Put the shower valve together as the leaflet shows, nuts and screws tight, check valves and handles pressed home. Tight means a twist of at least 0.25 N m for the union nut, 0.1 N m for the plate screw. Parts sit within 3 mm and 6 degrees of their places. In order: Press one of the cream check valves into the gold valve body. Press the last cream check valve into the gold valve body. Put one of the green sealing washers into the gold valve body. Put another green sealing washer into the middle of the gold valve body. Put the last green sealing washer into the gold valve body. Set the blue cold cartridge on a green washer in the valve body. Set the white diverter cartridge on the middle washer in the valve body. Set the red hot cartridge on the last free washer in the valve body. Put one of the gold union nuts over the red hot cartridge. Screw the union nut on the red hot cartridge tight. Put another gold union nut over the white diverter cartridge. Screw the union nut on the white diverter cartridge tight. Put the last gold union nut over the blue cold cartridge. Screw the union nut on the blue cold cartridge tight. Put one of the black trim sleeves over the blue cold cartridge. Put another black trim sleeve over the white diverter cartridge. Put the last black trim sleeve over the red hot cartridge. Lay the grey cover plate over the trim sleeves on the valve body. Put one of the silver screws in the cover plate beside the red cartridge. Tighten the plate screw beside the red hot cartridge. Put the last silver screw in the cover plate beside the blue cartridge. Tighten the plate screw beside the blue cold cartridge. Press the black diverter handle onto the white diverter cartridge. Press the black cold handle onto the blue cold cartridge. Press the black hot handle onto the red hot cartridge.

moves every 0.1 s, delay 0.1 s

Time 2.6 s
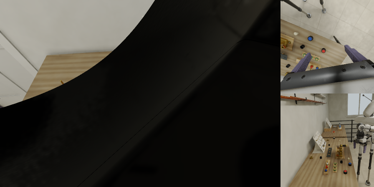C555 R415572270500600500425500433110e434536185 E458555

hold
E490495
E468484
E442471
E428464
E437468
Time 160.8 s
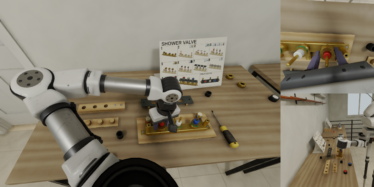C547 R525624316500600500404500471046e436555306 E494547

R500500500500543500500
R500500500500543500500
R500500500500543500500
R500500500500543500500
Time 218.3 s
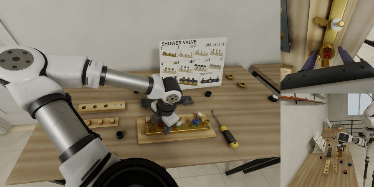C547 R525625316500600500555500417070e440539302 E494547

hold
R501500500
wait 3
R500500500500500500496
hold
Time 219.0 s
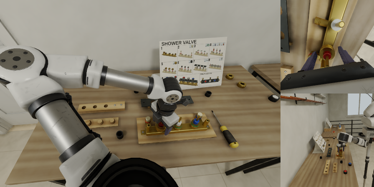C547 R525625316500600500555500417070e440539302 E494547

hold
R500500500500500500496
hold
R500500500500500500496
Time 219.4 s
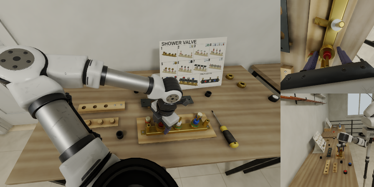C547 R525625316500600500555500417062e440539302 E494547

hold
R500500500500500500496
hold
R500500500500500500496
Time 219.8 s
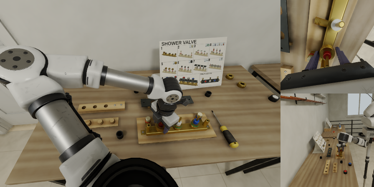C547 R525625316500600500555500417054e440539302 E494547

hold
R500500500500500500496
hold
R500500500500500500496
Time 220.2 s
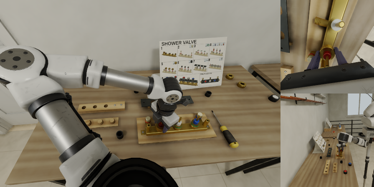C547 R525625316500600500555500417046e440539302 E494547

hold
R500500500500500500496
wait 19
R500500500500509500500
R500500500500525500500
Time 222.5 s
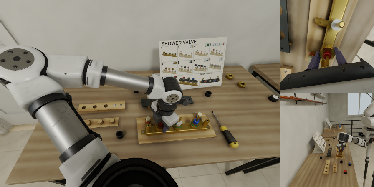C547 R525625316500600500555500416045e440539302 E494547

R500500500500538500500
R500500500500544500500
R500500500500544499506
R500501500500544500506
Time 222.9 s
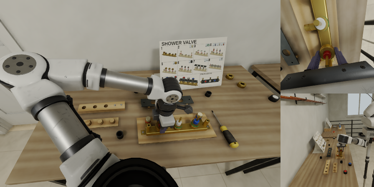C547 R525624316500600500515500401045e439543303 E494547

R500500500500538500500
R500500500500528500500
R501500499500519500500
R500500499500515500500
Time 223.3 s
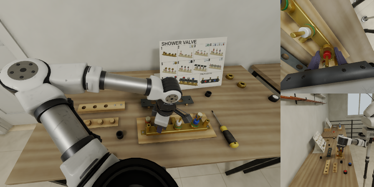C547 R525624316500600500462500407045e437547304 E494547

R500500500500515500500
R500500500500515500500
R500500500500515500500
R500500500500515500500
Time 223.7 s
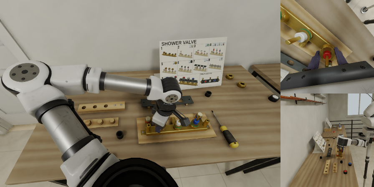C547 R525625316500600500445500416046e437549305 E494547

R500500500500515500500
R500500500500521500500
R500500500500531500500
R500500500500539500500
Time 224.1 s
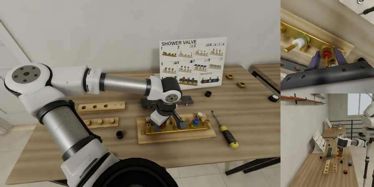C547 R525624316500600500429500429045e436551305 E494547

R500500500500543500500
R500500500500544500500
R500500500500544500500
R500500501500544500500
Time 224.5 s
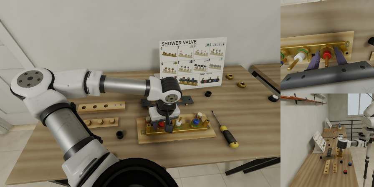C547 R525624316500600501401500484046e436555306 E494547

R500500501500544500500
R501500501500544500500
R500500500500544501500
R500500501500544500500
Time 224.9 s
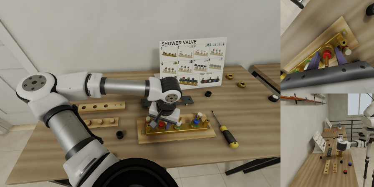C547 R525624316500600500410500543046e435559307 E494547

R500500500500544500500
R500500500500535500500
R500500501500519500500
R500500501500506500500
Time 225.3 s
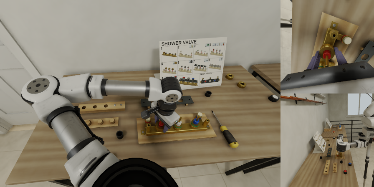C547 R525624316500600500443500582046e435563308 E494547

hold
hold
R500500500500500500524
hold
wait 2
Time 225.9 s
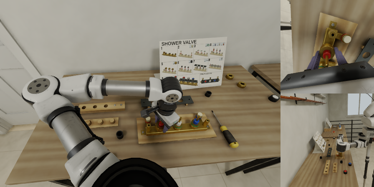C547 R525624316500600500445500584045e435563308 E494547

hold
hold
hold
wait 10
R500500500500493500500
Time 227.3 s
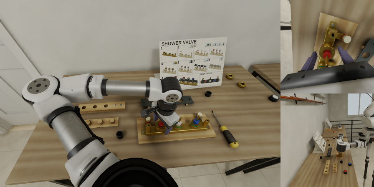C547 R525624316500600500445500584069e435563308 E494547

R499500500500481500500
R499500500500471500500
R499500500500467500500
R499500499500466500500
